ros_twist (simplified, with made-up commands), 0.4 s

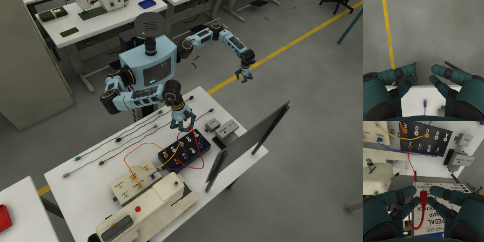R 560 -141 431, 30 18 -94, -18 98 13, 20, tips 19 -19 109, 19 18 108, -19 13 129, -19 -13 129. L 368 538 180, 0 19 -98, 100 -4 0, 24, tips 19 20 109, 19 -20 109, -19 -20 131, -19 20 131. Base. Camera 954 -541 1306, -41 38 -83, 61 79 6

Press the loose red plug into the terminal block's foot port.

right_twist: {linear: {x: 0.016, y: -0.134, z: 0.005}, angular: {x: -0.06, y: -0.15, z: 0.10}}
right_gripper: {position: 0.021}
right_thumb: {thumb_x: 0.000, thumb_y: 0.000, thumb_z: 0.000}
right_index: {index_x: 0.000, index_y: 0.000, index_z: 0.000}
right_middle: {middle_x: 0.000, middle_y: 0.000, middle_z: 0.000}
right_ring: {ring_x: 0.000, ring_y: 0.000, ring_z: 0.000}
left_twist: {linear: {x: 0.000, y: -0.001, z: 0.001}, angular: {x: 0.00, y: 0.00, z: 0.00}}
left_gripper: {position: 0.023}
left_thumb: {thumb_x: 0.000, thumb_y: 0.000, thumb_z: 0.000}
left_index: {index_x: 0.000, index_y: 0.000, index_z: 0.000}
left_middle: {middle_x: 0.000, middle_y: 0.000, middle_z: 0.000}
left_ring: {ring_x: 0.000, ring_y: 0.000, ring_z: 0.000}
cmd_vel: {linear: {x: 0.000, y: 0.000}, angular: {z: 0.000}}
